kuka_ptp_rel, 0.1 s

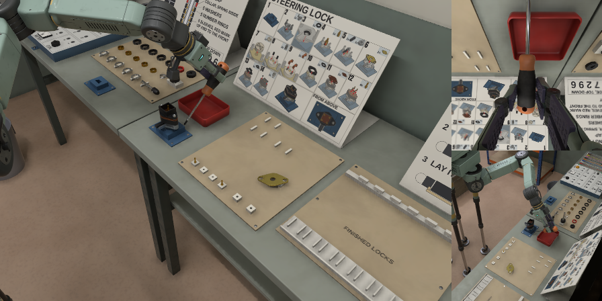R joints -55 106 83 115 106 68 119, 810 -56 131, 62 -8 -78, 12 99 0, 33. Torso joints 600. Base. Camera 154 -678 682, 55 49 -68, 66 -75 0

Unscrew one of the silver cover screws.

PTP_REL {A1 -0.18, A2 -0.06, A3 0.04, A4 0.29, A5 0.13, A6 -0.03, A7 -0.14}
GRIP(19.6)
